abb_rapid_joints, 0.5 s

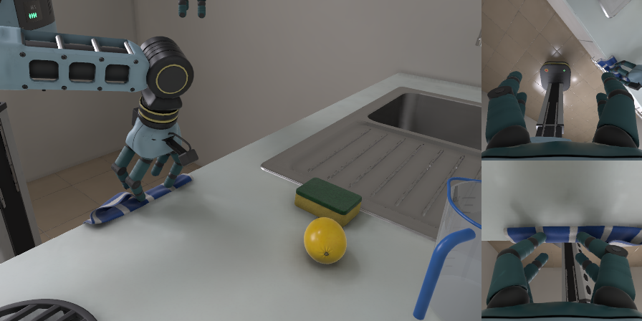R joints 49 76 -60 102 -86 88 -22, 391 -358 21, -20 20 -96, -71 -71 0, 43, tips 19 -30 131, 19 29 131, -19 30 131, -19 -30 131. L joints 118 -8 -96 55 -62 98 -27, 467 -86 284, 0 0 -100, 0 -100 0, 112, tips 19 66 131, 19 -66 131, -19 -66 131, -19 66 131. Torso joints 739. Camera 490 -929 359, 10 88 -46, 100 -9 4
T_ROB_R: MoveAbsJ [49.0,76.1,-59.7,101.7,-85.9,88.3,-22.3], vmax, fine, tool0;
T_ROB_R: g_MoveTo 43.3;
T_ROB_R: Set_thumb [18.7,-30.1,131.2];
T_ROB_R: Set_index [18.6,29.4,131.3];
T_ROB_R: Set_middle [-18.6,30.2,130.8];
T_ROB_R: Set_ring [-18.6,-30.1,131.0];
T_ROB_L: MoveAbsJ [117.7,-7.7,-95.9,55.0,-61.9,98.0,-26.6], vmax, fine, tool0;
T_ROB_L: g_MoveTo 111.7;
T_ROB_L: Set_thumb [18.6,66.1,131.0];
T_ROB_L: Set_index [18.6,-66.1,131.0];
T_ROB_L: Set_middle [-18.6,-66.1,131.0];
T_ROB_L: Set_ring [-18.6,66.1,131.0];
Set_torso [739.4];

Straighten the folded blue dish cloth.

T_ROB_R: MoveAbsJ [48.6,75.9,-60.0,101.4,-85.4,88.2,-22.4], vmax, fine, tool0;
T_ROB_R: g_MoveTo 45.5;
T_ROB_R: Set_thumb [17.8,-31.2,131.2];
T_ROB_R: Set_index [18.6,31.2,132.1];
T_ROB_R: Set_middle [-18.6,30.2,130.7];
T_ROB_R: Set_ring [-18.6,-30.5,130.9];
T_ROB_L: MoveAbsJ [117.8,-7.8,-95.9,54.8,-61.9,98.1,-26.7], vmax, fine, tool0;
